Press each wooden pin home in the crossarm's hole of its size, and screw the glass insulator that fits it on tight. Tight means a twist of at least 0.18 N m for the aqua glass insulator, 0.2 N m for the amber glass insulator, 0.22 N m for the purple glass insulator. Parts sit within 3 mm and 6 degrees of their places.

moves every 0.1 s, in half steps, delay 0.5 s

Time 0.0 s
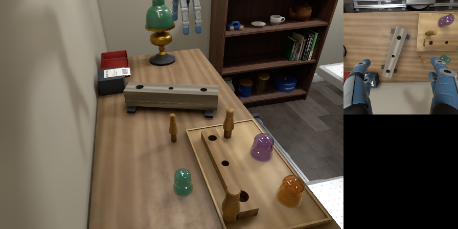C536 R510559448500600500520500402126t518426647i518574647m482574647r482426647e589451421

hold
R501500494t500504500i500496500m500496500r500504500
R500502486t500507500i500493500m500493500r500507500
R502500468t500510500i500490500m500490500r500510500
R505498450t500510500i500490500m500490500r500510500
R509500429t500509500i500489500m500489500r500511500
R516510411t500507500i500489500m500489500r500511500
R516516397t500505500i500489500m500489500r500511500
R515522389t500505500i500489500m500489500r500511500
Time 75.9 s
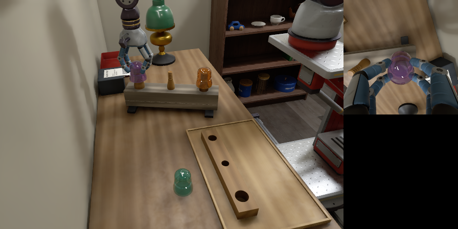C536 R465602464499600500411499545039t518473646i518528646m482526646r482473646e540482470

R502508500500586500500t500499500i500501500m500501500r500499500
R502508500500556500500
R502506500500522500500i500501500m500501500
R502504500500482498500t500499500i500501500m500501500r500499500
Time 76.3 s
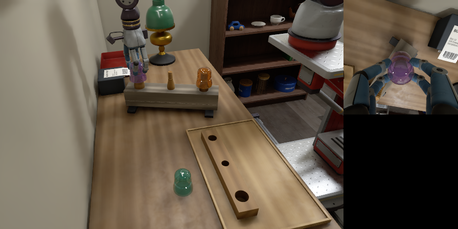C536 R465603464499600500474500597039t518473646i518527646m482526646r482473646e540482470

R502502500500448498500t500498500i500503500m500503500r500497500
R500502500500414500500t500494500i500506500m500507500r500494500
R500500500500392500500t500494500i500506500r500494500
R500500502500382500500
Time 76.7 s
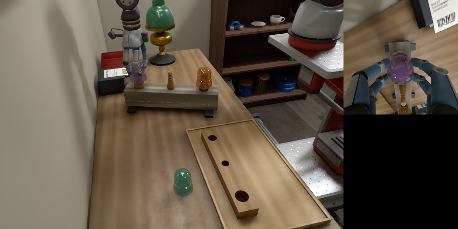C536 R466603464499600500525500597043t518471646i518529646m482528646r482472646e540482470

R500500502500380500500t500499501i500501501r500498501
R500500502500380500500
R498500502500382500500
R498502500500382500500
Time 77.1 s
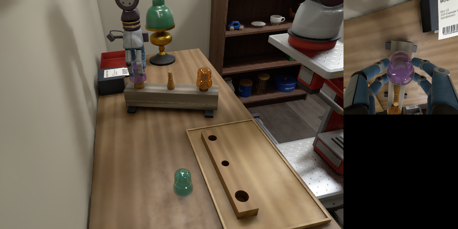C536 R466603464500600500483500599050t519467646i518533646m482531646r482468646e540482470

R500500500500380500500
R500500500500380500500
R500500500500380500500
R498502500500380500500
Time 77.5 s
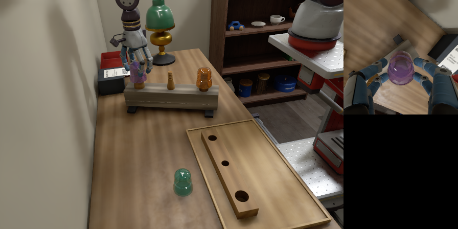C536 R466603464500600500415500553055t519465647i518535647m482534646r482465647e540482470

R500500498500380500500
R500500500500380500500
R500498498500380500500
R498500500500380500500
